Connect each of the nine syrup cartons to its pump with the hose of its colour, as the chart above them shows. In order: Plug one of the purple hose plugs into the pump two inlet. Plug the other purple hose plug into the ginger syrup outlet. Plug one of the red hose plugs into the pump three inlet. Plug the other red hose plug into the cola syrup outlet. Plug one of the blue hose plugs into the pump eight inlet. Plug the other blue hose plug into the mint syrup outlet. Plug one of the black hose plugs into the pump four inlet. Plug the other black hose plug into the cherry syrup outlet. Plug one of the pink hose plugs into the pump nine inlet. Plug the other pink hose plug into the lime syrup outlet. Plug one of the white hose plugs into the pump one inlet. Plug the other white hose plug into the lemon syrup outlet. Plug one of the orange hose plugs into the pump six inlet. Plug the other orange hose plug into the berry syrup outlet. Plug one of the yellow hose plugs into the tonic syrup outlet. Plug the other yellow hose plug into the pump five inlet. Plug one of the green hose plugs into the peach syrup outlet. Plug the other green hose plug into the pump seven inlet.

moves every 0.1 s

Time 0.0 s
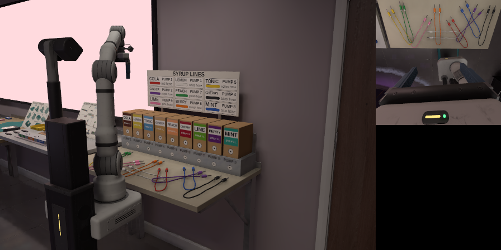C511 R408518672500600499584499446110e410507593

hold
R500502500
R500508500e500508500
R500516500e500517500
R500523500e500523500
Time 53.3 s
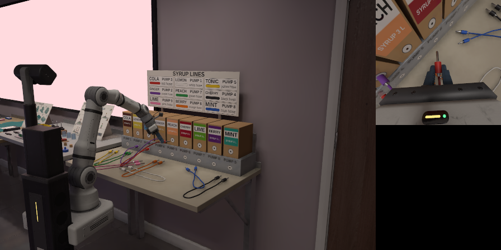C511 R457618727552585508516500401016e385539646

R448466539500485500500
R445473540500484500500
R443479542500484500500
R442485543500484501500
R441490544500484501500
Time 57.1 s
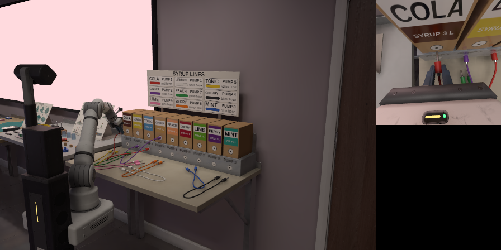C511 R379624808532585542579501439016e365564691

R504499504
R504500505
R503500505
R504499504
R504499504
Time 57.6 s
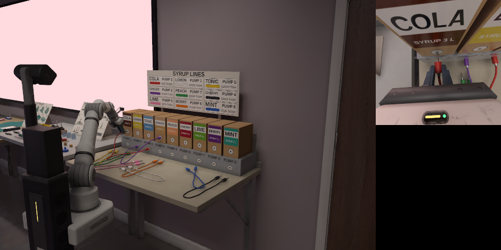C511 R381624810532585542579501439016e366566693

R504500505
R504500505
R504500504
R505500505
R506500506
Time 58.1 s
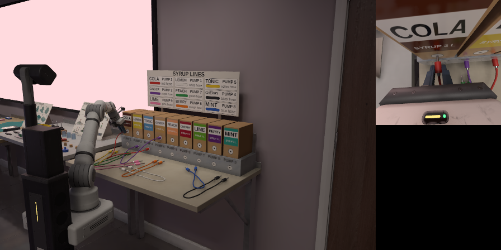C511 R383624812532585542579500439016e366568695

R506500506
R505500505
R506500507
R507500508
R508500509501500499500
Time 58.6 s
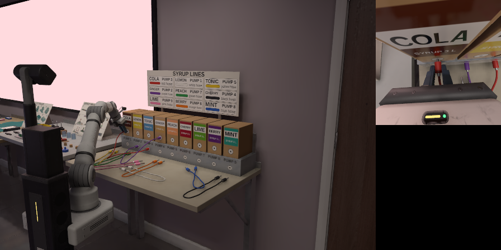C511 R384623814532585541579500439016e367571697

R508500509
R506500506
hold
hold
R502500501
R500500499
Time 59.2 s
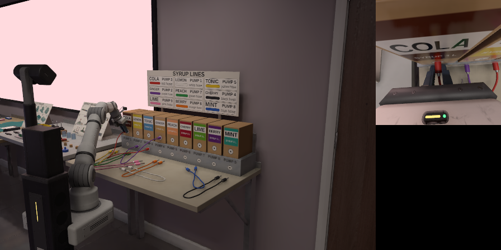C511 R385624815532585541579500439016e367572698

hold
R500500498500500500500
hold
hold
R500499500
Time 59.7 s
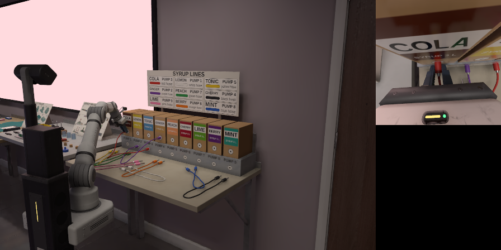C511 R385624815532585542579501439016e367571698

hold
hold
hold
R500500499501500500511
hold
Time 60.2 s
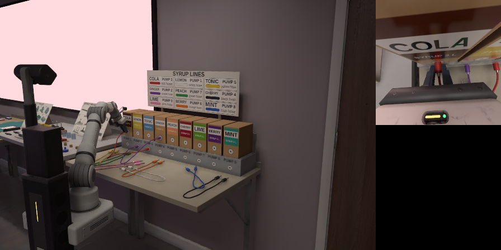C511 R385624815532585542579501439016e367571698

R500499499500500500500
R500499500
hold
hold
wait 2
R499493496
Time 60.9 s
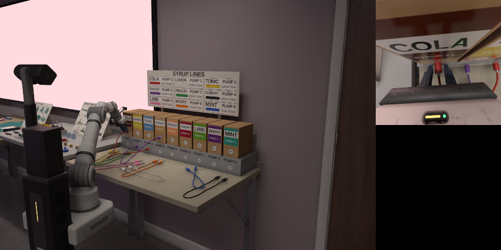C511 R385623815532585542579501439027e367571698

R500486490499500500500
R507476476
R518472463
R531474453500498499500
R540483449501496499500
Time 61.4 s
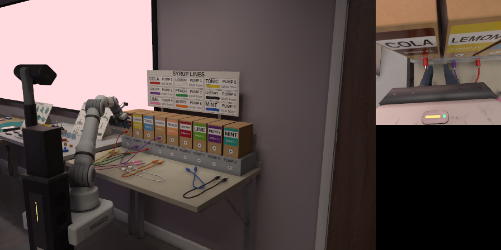C511 R392613801532585542580500440027e370557684

R546492448500495500500
R548496448500495500500
R549499450500494500500
R549501450500494499500
R550502450500494499500
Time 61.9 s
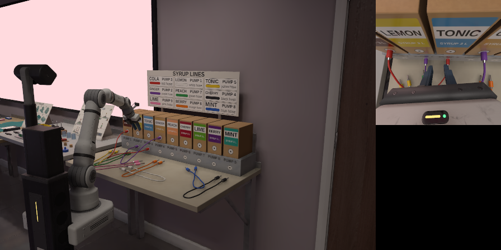C511 R416611775528584546586500448027e378542660

R550504451501494499500
R551506452501493499500
R551507451500493499500
R550507451500493499500
R550508452500493499500
